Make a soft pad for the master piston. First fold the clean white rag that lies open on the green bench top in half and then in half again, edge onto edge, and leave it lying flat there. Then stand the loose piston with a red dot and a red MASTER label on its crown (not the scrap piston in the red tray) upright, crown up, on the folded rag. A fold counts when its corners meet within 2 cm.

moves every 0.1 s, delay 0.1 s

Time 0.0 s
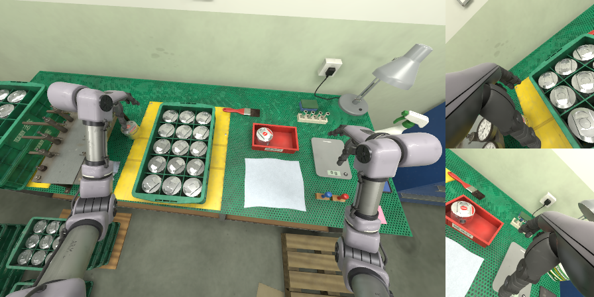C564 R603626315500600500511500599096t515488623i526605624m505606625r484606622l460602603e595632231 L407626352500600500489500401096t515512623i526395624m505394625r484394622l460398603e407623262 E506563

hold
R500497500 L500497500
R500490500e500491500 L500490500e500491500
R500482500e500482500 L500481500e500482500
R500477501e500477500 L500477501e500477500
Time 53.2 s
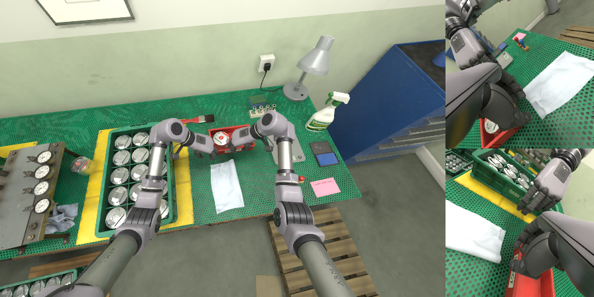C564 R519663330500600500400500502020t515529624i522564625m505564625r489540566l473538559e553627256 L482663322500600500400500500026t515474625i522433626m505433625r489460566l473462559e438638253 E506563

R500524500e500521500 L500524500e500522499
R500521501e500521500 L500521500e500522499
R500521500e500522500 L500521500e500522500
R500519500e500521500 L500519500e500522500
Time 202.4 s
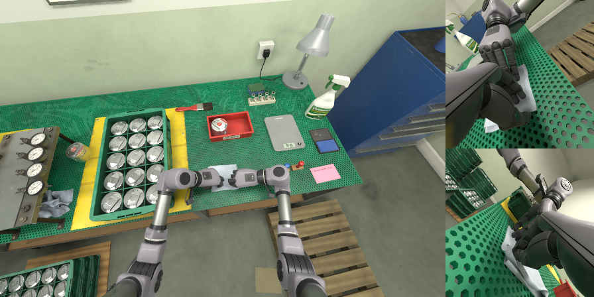C564 R511684298449583522415454477000t514546623i521551626m505545624r488543556l472540551e556647220 L491684294505600501405505470023t515472625i522434625m505436626r489460566l473462560e441650215 E506563

L503502500499500503500t500499500i500501500m500502500
L503502500499500503500t501485496i499507498m500508497r500500499l500500499
Lt503474490i499512496m500513494r500500497l500500497
L500502500t503476491
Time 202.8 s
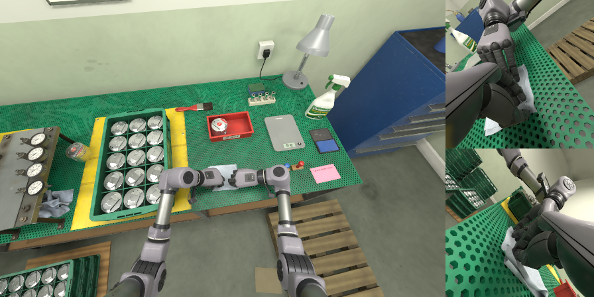C564 R511684298449583522415454477000t514546623i521551626m505545624r488543556l472540551e556647220 L492683294502600500404502471013t515467624i522438625m505440625r489460566l473462560e444650216 E506563

Lt501489496i499507498m500507498r500500497
Lt501495499i500505499m500504499r500500497l500500498
Lt500499499i500503499m500503499l500500498
Lt501500500m500503499r500500497l500500498
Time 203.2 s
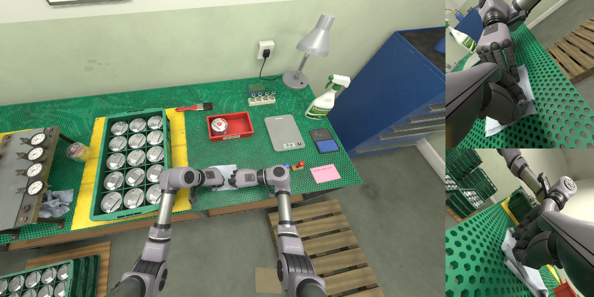C564 R511684298449583522415454477000t514546623i521551626m505545624r488543556l472540551e556647220 L492683294502600500404502470000t516458622i522441625m505444624r489460562l473462557e444650216 E506563

Lt500501501i500502500m500502500l500500498
Lt500502501i500501500m500500501
L498501499t499508502i500496501m500494501r500500502l500500502
L496501499500500502500t500513501i501492500m500489500r500500506l500500505
L496502498499500503500t500513501i501491500m500488500
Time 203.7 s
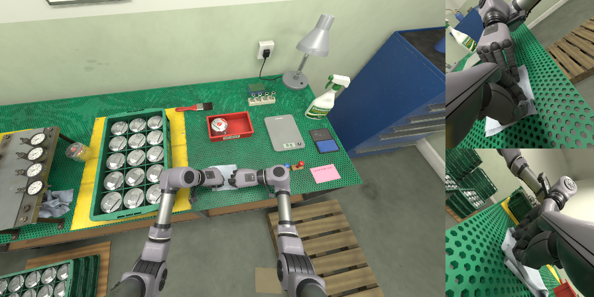C564 R511684298449583522415454477000t514546623i521551626m505545624r488543556l472540551e556647220 L492683294502600500404502471005t515462623i522440625m505443625r489460560l473462554e444650216 E506563

L497501498499500503500i501492500r500500504l500500503
L497501499499500503500i501494501r500500502
L498501499499500504500i500495501m500498501
L500500499498500505500i500496501m500498501
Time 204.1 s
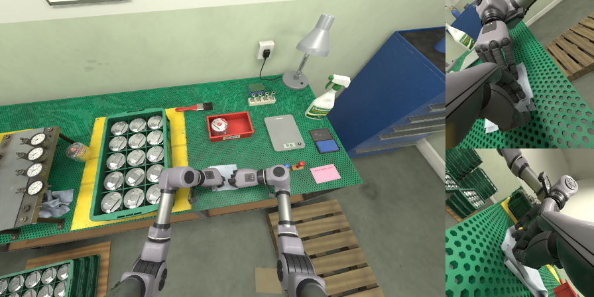C564 R511684298449583522415454477000t514546623i521551626m505545624r488543556l472540551e556647220 L491683294498600499404498471027t515474624i522433625m505432625r489460566l473462559e444650216 E506563

L501500499498500506500
L501500500498500506500
L501501500499500505500
hold
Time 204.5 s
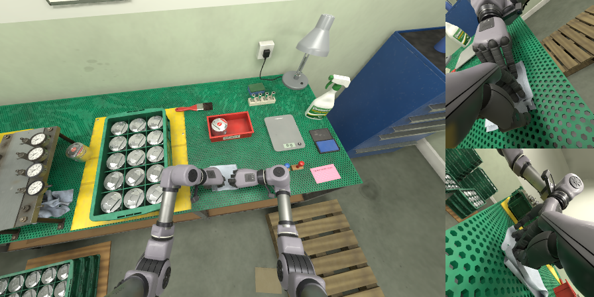C564 R511684298449583522415454477000t514546623i521551626m505545624r488543556l472540551e556647220 L490683294491600497405490471029t515475624i522431625m505431626r489460566l473462559e447650218 E506563

Lm500500499
hold
Li500498501m500501500
L500500499
L499499499
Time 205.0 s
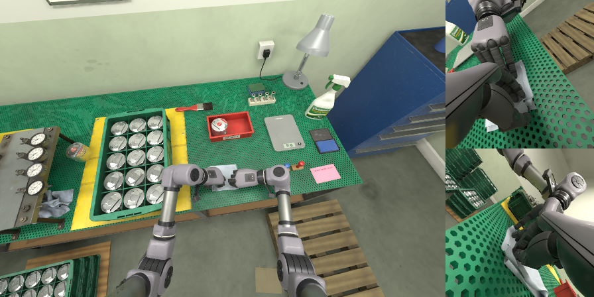C564 R511684298449583522415454477000t514546623i521551626m505545624r488543556l472540551e556647220 L490683294489599497405488471029t515475624i522431625m505431625r489460566l473462559e449650218 E506563

L497495498502501499500
L495491498506502496500
L493488497508502494500i500501500
L490486497509503494500i500502500
